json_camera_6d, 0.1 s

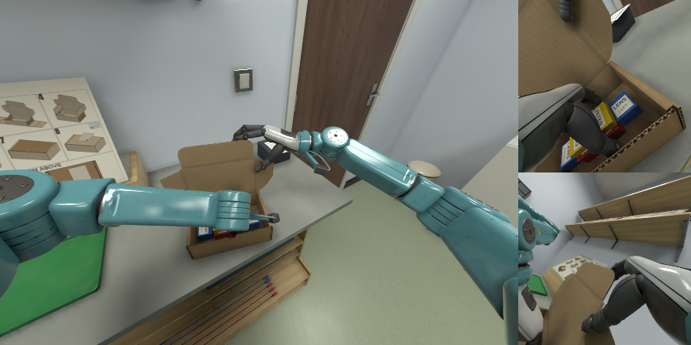R -31 -47 469, -80 48 36, -60 -71 -38, 85, tips 15 -3 124, 21 97 125, 4 97 125. L -64 156 523, -1 78 63, 26 61 -75, 71, tips 15 -4 124, 21 -90 125, 4 -89 125. Base. Head -15 38. Camera 1344, 0 -78 -62
{"right": {"position": [-0.031, -0.047, 0.469], "rotation": [-0.074, 0.518, -0.852, -0.597, -0.707, -0.378], "gripper": 0.085, "thumb": [0.015, -0.003, 0.124], "index": [0.021, 0.097, 0.125], "middle": [0.004, 0.097, 0.125]}, "left": {"position": [-0.064, 0.156, 0.523], "rotation": [0.964, -0.162, 0.208, 0.264, 0.609, -0.748], "gripper": 0.071, "thumb": [0.015, -0.004, 0.124], "index": [0.021, -0.090, 0.125], "middle": [0.004, -0.089, 0.125]}, "base": [0.000, 0.000, 0.000], "head": [-0.267, 0.672]}

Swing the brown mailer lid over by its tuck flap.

{"right": {"position": [-0.032, -0.039, 0.461], "rotation": [0.056, 0.697, -0.714, -0.606, -0.545, -0.579], "gripper": 0.084, "thumb": [0.015, -0.003, 0.124], "index": [0.021, 0.097, 0.125], "middle": [0.004, 0.097, 0.125]}, "left": {"position": [-0.065, 0.164, 0.528], "rotation": [0.965, -0.162, 0.207, 0.263, 0.602, -0.754], "gripper": 0.075, "thumb": [0.016, -0.004, 0.124], "index": [0.021, -0.090, 0.125], "middle": [0.004, -0.097, 0.126]}, "base": [0.000, 0.000, 0.000], "head": [-0.267, 0.672]}
